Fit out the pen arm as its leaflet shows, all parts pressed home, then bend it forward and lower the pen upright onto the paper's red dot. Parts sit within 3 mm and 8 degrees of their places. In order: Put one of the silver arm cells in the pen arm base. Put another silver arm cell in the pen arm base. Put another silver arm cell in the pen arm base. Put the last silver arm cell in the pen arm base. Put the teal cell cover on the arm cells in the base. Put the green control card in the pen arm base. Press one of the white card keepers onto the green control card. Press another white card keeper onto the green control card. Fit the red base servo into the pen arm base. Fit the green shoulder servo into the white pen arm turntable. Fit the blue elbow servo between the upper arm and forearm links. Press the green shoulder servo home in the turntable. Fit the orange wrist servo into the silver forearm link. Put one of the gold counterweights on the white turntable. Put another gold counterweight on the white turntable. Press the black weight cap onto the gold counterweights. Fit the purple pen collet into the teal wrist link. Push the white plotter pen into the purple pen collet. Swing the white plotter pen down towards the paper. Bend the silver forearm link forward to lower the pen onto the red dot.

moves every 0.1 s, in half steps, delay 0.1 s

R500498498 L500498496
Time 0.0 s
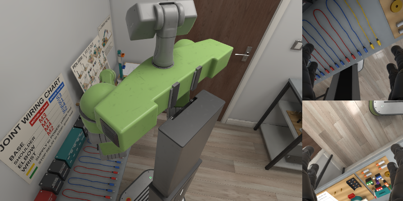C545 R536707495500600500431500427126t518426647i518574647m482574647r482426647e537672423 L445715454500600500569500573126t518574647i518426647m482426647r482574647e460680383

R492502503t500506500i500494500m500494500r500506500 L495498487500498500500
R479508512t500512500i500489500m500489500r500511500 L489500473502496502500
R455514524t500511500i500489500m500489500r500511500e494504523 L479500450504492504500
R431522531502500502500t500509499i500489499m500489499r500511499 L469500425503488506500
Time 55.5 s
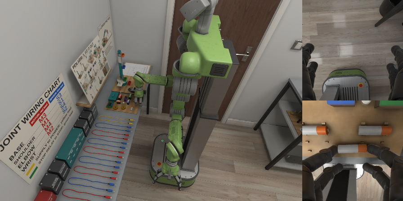C545 R485764513500600497514503599046t518469647i518532647m482526646r482474646e562707521 L533761351492594466403500524126t518574647i518426647m482426647r482574647e550714447

hold
hold
R500494500
R500490502
R496492502t500503499
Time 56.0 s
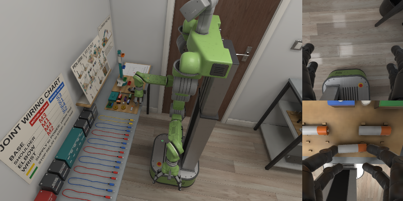C545 R485763513500600497514503599046t518469647i518531647m482525646r482474646e562706521 L533761351492594466403500524126t518574647i518426647m482426647r482574647e550714447

R492498501i500495499m500501500
R492502501
R496506502
R500508500
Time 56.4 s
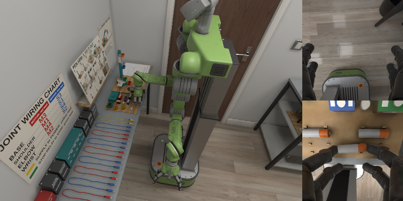C545 R484762513500600497514503599046t518469646i518531647m482526646r482474646e561706521 L533761351492594466403500524126t518574647i518426647m482426647r482574647e550714447

R502508500
hold
R502504500
hold
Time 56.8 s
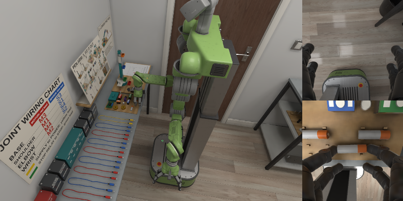C545 R484764513500600497514503599046t518469646i518531647m482526646r482474646e561707521 L533761351492594466403500524126t518574647i518426647m482426647r482574647e550714447

hold
R500502500498500500500
hold
R502502502498500502500
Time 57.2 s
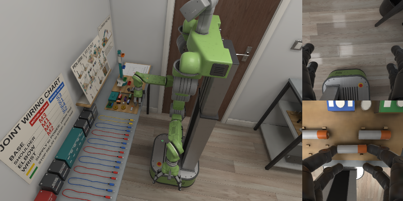C545 R484764513500600497514503599047t518469646i518531647m482526646r482474646e561707521 L533761351492594466403500524126t518574647i518426647m482426647r482574647e550714447

R502500500
hold
hold
R500492500
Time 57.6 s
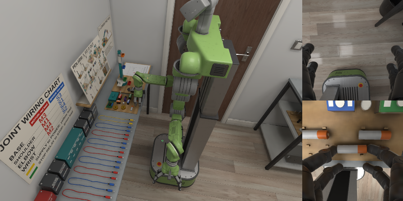C545 R484764513499600496514504599047t518469646i518531647m482526646r482474646e561707521 L533761351492594466403500524126t518574647i518426647m482426647r482574647e550714447

R500484500
R500486500i500494499m500499500
R502494500
hold
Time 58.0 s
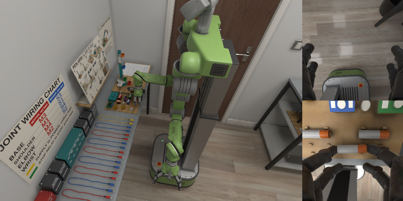C545 R484762513499600496514504599047t518469646i518531647m482526646r482474646e561706521 L533761351492594466403500524126t518574647i518426647m482426647r482574647e550714447

hold
R503492514500500498500
R505484531501500494500
R511478555501502492500
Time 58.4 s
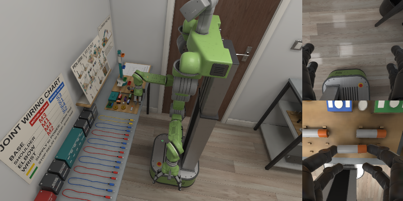C545 R484761515500600496514504599047t518469646i518531647m482525646r482474646e561706521 L533761351492594466403500524126t518574647i518426647m482426647r482574647e550714447

R514476578501502488500
R517474594501502486500
R516476600502500484500
R512482600502500484500
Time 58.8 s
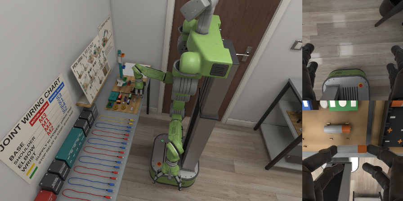C545 R488756532508600496516503599047t518469646i518531647m482525646r482474646e558702521 L533761351492594466403500524126t518574647i518426647m482426647r482574647e550714447

R507488593501502486500e462462516 Le500502500
R503500569501502490500e470468515
R502512540503500494500e481484510
R500512516e492498503
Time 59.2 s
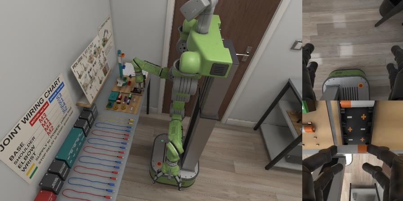C545 R489755548517598495517502599047t518469646i518531647m482525646r482474646e552696525 L533761351492594466403500524126t518574647i518426647m482426647r482574647e550714447

R502504504e498500500
hold
hold
hold
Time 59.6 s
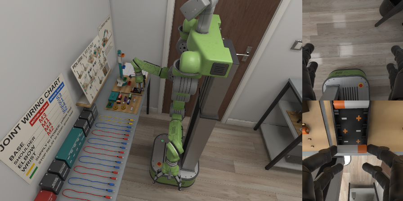C545 R489756549517598496516501599047t518469646i518531647m482525646r482474646e551696525 L533761351492594466403500524126t518574647i518426647m482426647r482574647e550713447

hold
R500500500
R500504500
R502508500
R502508500
R500508500
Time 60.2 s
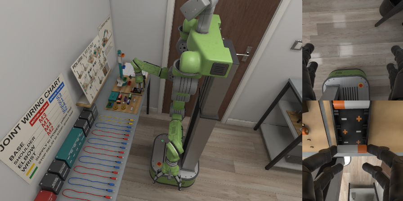C545 R489757549517598496516501599047t518469646i518531647m482525646r482474646e551696525 L533761351492594466403500524126t518574647i518426647m482426647r482574647e550713447

R500508498
R502508498
R502508500
R502506500
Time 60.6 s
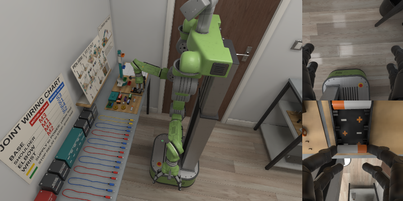C545 R489759549517598496516501599047t518469646i518531647m482525646r482474646e551697525 L533761351492594466403500524126t518574647i518426647m482426647r482574647e550713447

hold
hold
R500500500500500500500
hold
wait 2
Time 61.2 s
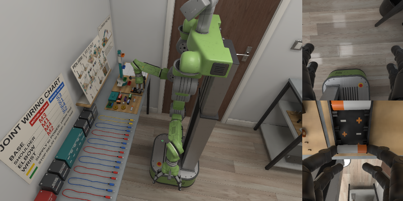C545 R489759549517599496516501599047t518468646i518531647m482525646r482474646e551697525 L533761351492594466403500524126t518574647i518426647m482426647r482574647e550713447

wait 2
R500500500
hold
Rt500503500i500496499
Rt500501500i500499500
Rt500499500i500501500m500501500r500499500
Rt500498500i500501500m500502500r500498500
R502500500t500498500i500502500m500503500r500497500
Rt500497500i500503500m500503500r500497500
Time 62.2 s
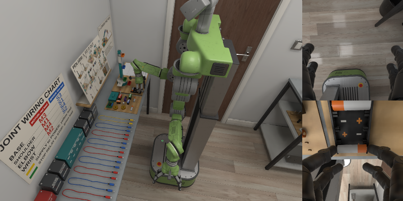C545 R489759549517599496516501599050t518467647i518533647m482526646r482473646e551697525 L533761351492594466403500524126t518574647i518426647m482426647r482574647e550713447

Rt500496500i500505500m500504500r500496500
Ri500503500
Rt500499500i500501500m500506500r500494500
Rt500501500
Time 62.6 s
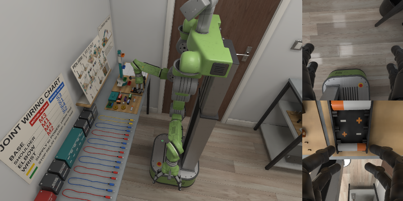C545 R489759549517599496516501599057t518463647i518536647m482530646r482469646e551697525 L533761351492594466403500524126t518574647i518426647m482426647r482574647e550713447

Rt500501500m500505501r500496501
hold
R502496500
R502490498502500500500
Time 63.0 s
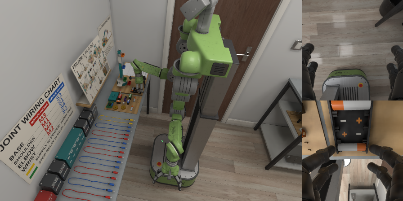C545 R489759549517599496516501599056t518464647i518536647m482536647r482464647e551697525 L533761351492594466403500524126t518574647i518426647m482426647r482574647e550713447

R502486498
R500488498
R502494500500500498500
R502500500
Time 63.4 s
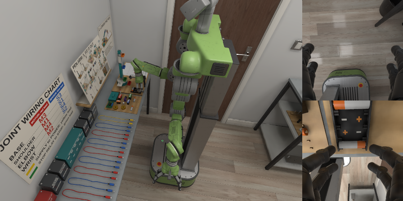C545 R489757549517599497516500599056t518464647i518536647m482536647r482464647e551696525 L533761351492594466403500524126t518574647i518426647m482426647r482574647e550713447

Rt500503500i500497500m500496500r500504500
Rt500509500i500491500m500491500r500509500
Rt500512500i500488500m500488500r500512500
Rt500512500i500488500m500488500r500512500
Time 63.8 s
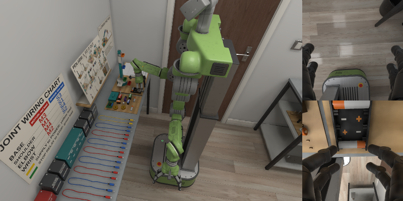C545 R489757549518598497516500599046t518469647i518532647m482531647r482469647e551696525 L533761351492594466403500524126t518574647i518426647m482426647r482574647e550713447

Rt500503499i500495499m500495499r500505499
Rt500503499i500495499m500494499r500506499
Rt500501500i500499500m500499500r500501500
Rt500504499i500496499m500495499r500504499
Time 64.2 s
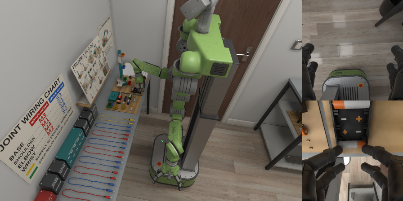C545 R489757549518598497516500599030t518477646i518523646m482522646r482478646e551696525 L533761351492594466403500524126t518574647i518426647m482426647r482574647e550713447

Rr500503499
Rt501500500i500499500m500498500r500502500
Rt500501501i500498500m500498500r500503500
R502506500t500499501i500501501m500502501r500498501
R502510500t500502500i500497500m500498500r500502500
